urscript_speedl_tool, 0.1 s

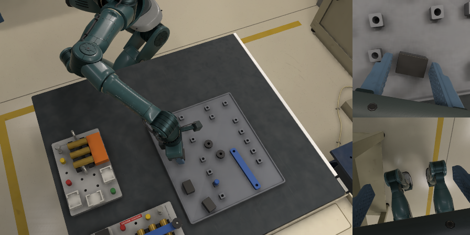R -601 806 889, 0 100 0, -63 0 77, 110. L 56 1001 450, 26 96 2, 7 0 -100, 52. Base. Camera 1034, 4 86 51, 100 -4 0

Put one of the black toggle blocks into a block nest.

speedl(in_tool([0.000, 0.000, 0.000, 0.00, 0.00, 0.00]), a=5) # right
rq_move(0) # right
speedl(in_tool([-0.007, 0.005, 0.016, 0.00, 0.00, 0.00]), a=5) # left
rq_move(134) # left
set_base([0.000, 0.000, 0.00])
